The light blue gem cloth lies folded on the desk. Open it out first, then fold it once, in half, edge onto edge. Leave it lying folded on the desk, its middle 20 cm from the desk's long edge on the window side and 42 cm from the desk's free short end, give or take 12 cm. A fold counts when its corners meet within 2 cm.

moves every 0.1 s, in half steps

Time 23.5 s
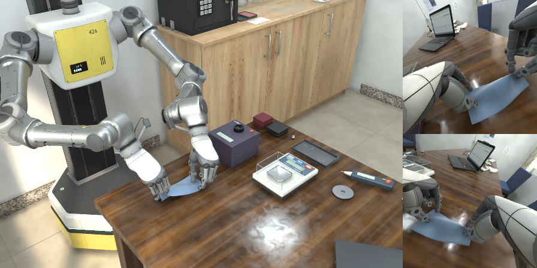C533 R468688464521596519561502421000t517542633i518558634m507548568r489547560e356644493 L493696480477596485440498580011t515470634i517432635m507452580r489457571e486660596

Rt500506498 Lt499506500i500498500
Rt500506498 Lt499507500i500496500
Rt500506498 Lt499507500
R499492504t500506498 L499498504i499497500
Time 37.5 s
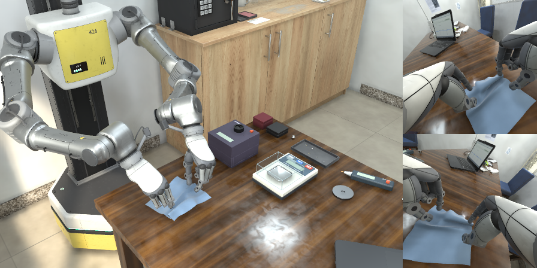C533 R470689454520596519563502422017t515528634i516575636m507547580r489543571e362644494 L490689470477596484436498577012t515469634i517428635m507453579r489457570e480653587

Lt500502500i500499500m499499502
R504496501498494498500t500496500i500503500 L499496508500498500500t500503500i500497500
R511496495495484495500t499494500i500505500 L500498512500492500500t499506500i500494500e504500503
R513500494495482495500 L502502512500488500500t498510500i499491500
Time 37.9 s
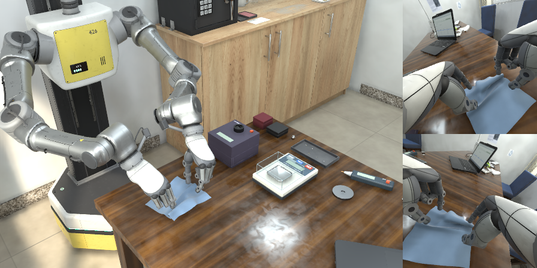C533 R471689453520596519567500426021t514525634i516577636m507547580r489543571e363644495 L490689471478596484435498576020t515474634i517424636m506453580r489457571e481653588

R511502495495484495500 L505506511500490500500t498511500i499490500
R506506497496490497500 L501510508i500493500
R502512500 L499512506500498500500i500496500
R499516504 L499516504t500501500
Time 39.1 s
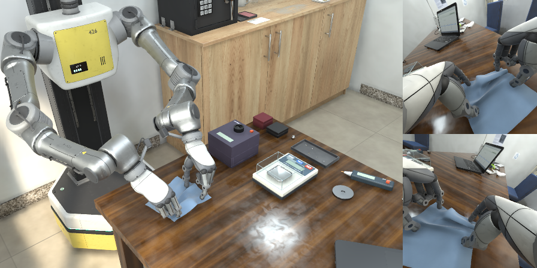C533 R473696451520596519570499429027t514520634i516581636m507547580r489543571e367647497 L490696472479596482430498572038t512487634i517413635m506452580r489457571e480657589

R502504498t500499500 L503504504502496500500t500501500i499496500
R500504500500504502500t500497500i500503500 Lt500504500i499493500
R496504503502504502500i500501500 Lt500501500i499495500
R493504505t499495499i499504500 L502504502502498502500t499505500i499492500
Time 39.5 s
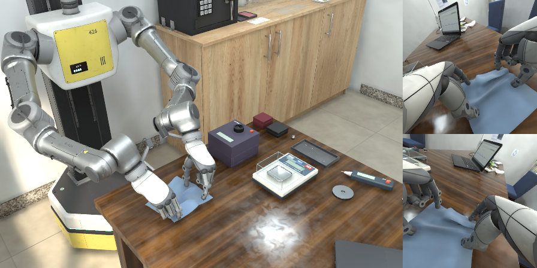C533 R473696451520596520568501427031t513518634i517583635m507547580r489543571e368646497 L491696472480596482429499571042t512489634i517409635m506452580r489457571e480657589

R493504505500502502500t499497500i499503500 Lt500503500i499495500
R493504505500502502500t499495500i499505500 L502504502t499505500i499492500
R491504505502502502500t500499500 L501504504500498500500t500502500
R491504505502502502500t499497500i499507500 Lt499503500i499492499
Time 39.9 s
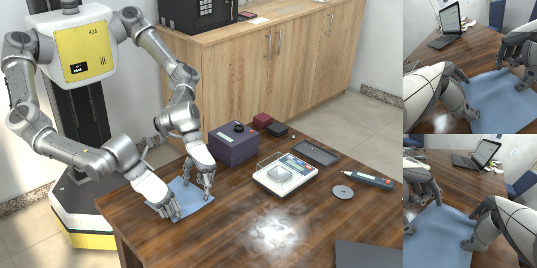C533 R473696452520596520567501426037t513514634i516588635m507547580r489543571e366646497 L491696472480596481429499570049t511493634i516403636m506452580r489457571e480658589

R491504505502504502500t500499500i499504500 L502504502502498502500t499503500i499493499
R491504505t499496500i499507500 L502504502502498502500t499504500
R491504507t500499500 L502504502t500504500i500496499
R491504507500502502500t499496500i499508499 L504504503502498500500t499504499i500496499
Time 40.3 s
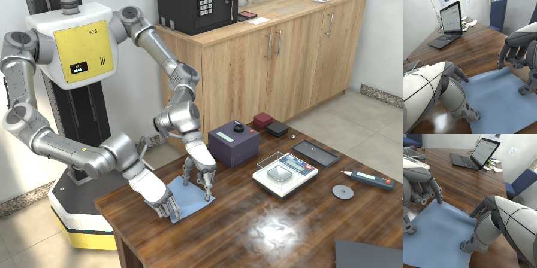C533 R471696453520596520566502425043t512511634i516594635m507547580r489543571e364647496 L491696472479596481428498569054t511495634i516398635m506452580r489457571e480658589

R491504505t499493500i499510499 L504504503502496500500t499505499i500497499
Rt498490500i499512499 Li499497500
R496502503502502500500t498485500i500513499 L499502504i499499500
R497496504t498485499 L499496504
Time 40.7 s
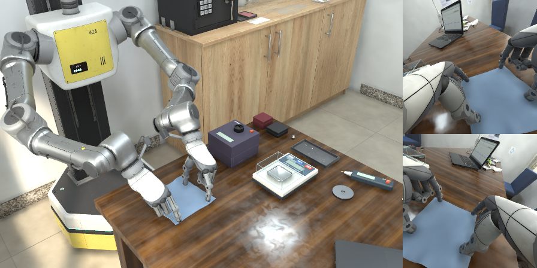C533 R470696453520596520565502424058t511503634i516608634m507547580r489543571e363647496 L492696472480596481427498568058t510500633i517397635m506452580r489457571e480658589

R496484501t499491499i501503500e504502503 L501484504t500499500i499500500
R498466502t501504499i501491501 L499468504t501494501i500505501
R499452504t502512500i500486501 L497452504t501491501i500510501
R499458504t502512500i500486500 L497458504t502489500i501512500
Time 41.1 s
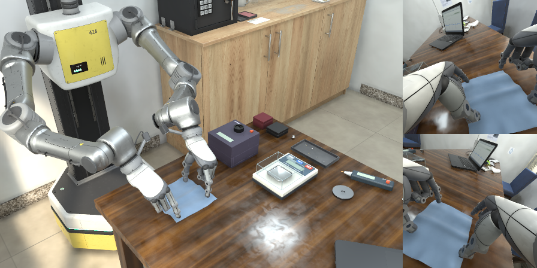C533 R470691453520596520565502424057t511501634i516603635m507547580r489543571e362645495 L491691473480596482427498568051t511495634i516402636m506452580r489457571e481655589

R499478504t502510500i500488500 L502478502t502489500i500511500
R500494502t502510500i500489500 Lt502491500i500510500
Rt501506500 Lt500497500i500504500m500500499
Rt501505500i500494500 Lt500503500m500501500
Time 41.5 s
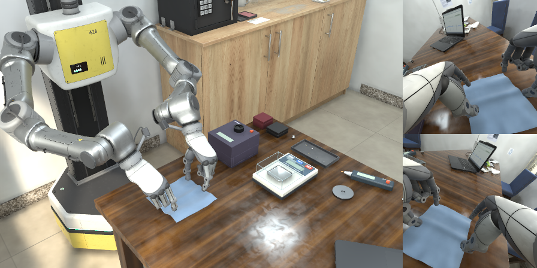C533 R470688453520596520565502424038t512513634i516588635m507547580r489543571e362644494 L492689472480596482427497568034t513484634i516415636m506453580r489457571e481654588

Ri500495500 Lt500501500i500502500
Lt500498500i500502500
Rt500502500 L499498504
Lt500499500i500502500
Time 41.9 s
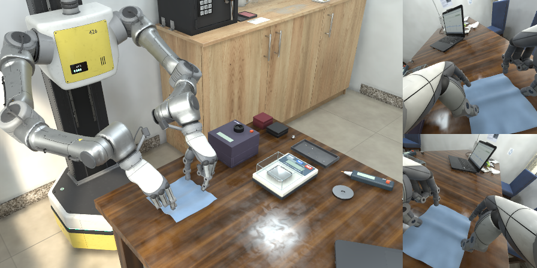C533 R470688453520596520565502424033t513516634i516584635m507547580r489543571e362644494 L492688473480596482427497568033t513484634i516416635m506453580r489457571e481654588

Rt500502500 Lt500495499i500507499m500500498r500500499
Rt500501500i500496500 Lt500500501i500501500m500499500r500500501
R499500506i500498500 L499500504500504500500t501497500i500503500r500500501
R499504508t501503500i500496500 L499504506500506500500t501497500i500503500
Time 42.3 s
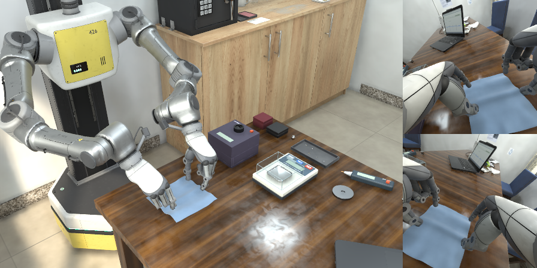C533 R470688453520596520565502424030t513517634i516581635m507547580r489543571e362644495 L492689473480596482427497569030t513482634i517419635m506453580r489457572e481654588

R499508510t501504500i500496500 L501508508498508500500t501495500
R498510512500502500500 L501510508498510500500t501496500r500500499
R498510514t501503500i500497500 L501510510500510500500t500500501i500499500
R498508514t501503500 L499510510500510500500t500497500i500504500m500500499
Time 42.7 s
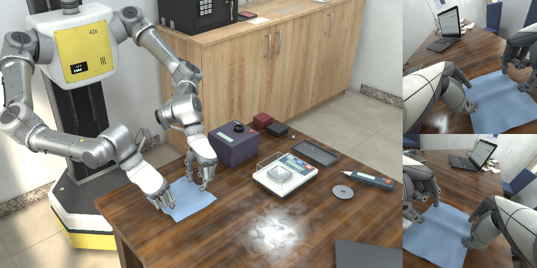C533 R470691455520596520564502424025t514521634i516577635m507547580r489543571e361645495 L492691474479596483432498573024t514477634i517422635m506453580r489457571e483656590

R498508512500502500500 L499510508500510502500t500499500i499500500m501500500
R499508510t500501500i500499500 L501508506500508502500t500497499
R499510506t500505499i500494499m500500498r500500498 L501510506500504500500t500499500i499500500m500500501
R499514504t500501500i500500501m499500500r500501500 L499514504i500501500
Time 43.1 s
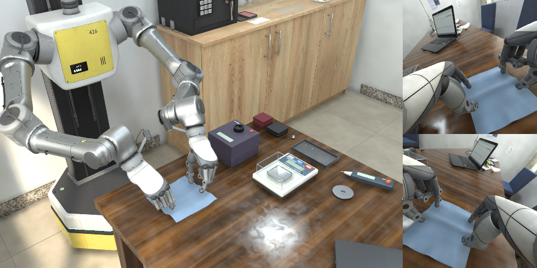C533 R470693457520596520564502423020t514524633i517575635m507547579r489543571e361646495 L492693475477596484436497577021t514475634i516422635m507453580r489457571e483657592

R499516504t500501500i500499500 L500516502
R499516504t500499501i500503501r500500501 L500516502
R500510502 L499510504
hold
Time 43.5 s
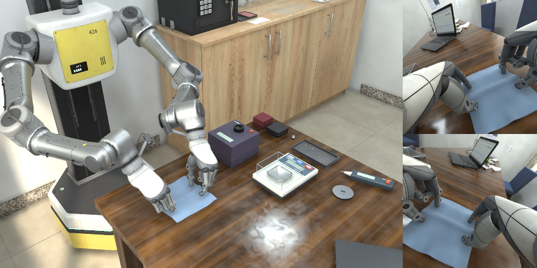C533 R470696457520596520564502423020t514525634i517575635m506547580r489544571e361648495 L492696475477596484436498577021t514475634i516423635m507453580r489457571e483658592

Ri499502500
hold
Rt500502500i499500500 Lt500499500
R500504502500500502500t500504500i500497500
Rt500501500i499500500 Lt500494499i500505499m500500499r500500499
